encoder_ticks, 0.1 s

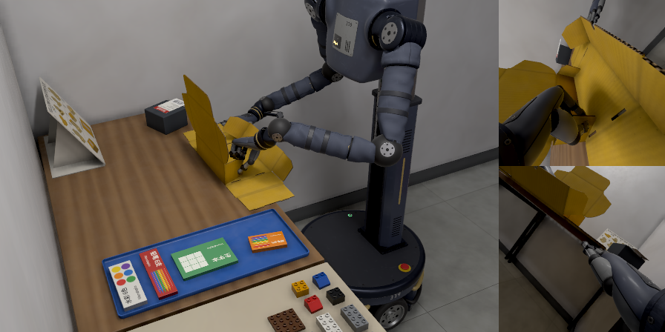R joints -23 13 20 83 116 -46 -111, 393 -326 701, 59 26 -76, 70 31 65, 29, tips 56 104 74, 27 142 100, 4 153 102, -17 145 98, -40 123 85. L joints 21 25 -37 100 46 -52 -57, 537 59 830, 51 -3 -86, -11 99 -9, 0, tips 13 -32 121, 18 -44 123, 6 -46 60, -11 -43 56, -22 -42 51. Torso joints 726. Base. Camera 1060 1442 1733, -32 -79 -52, -91 40 -5
1785,2200,2276,2991,3373,1526,786,29,56,104,74,27,142,100,4,153,102,-17,145,98,-40,123,85,2288,2333,1625,3189,2576,1457,1394,0,13,-32,121,18,-44,123,6,-46,60,-11,-43,56,-22,-42,51,726,0,0,2048

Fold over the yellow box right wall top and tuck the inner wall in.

1776,2270,2233,3060,3343,1582,898,29,56,104,74,27,144,96,4,154,102,-17,145,98,-40,123,85,2287,2333,1619,3162,2594,1465,1375,0,19,-62,108,25,-13,100,6,-45,63,-11,-43,56,-22,-42,50,725,0,0,2048
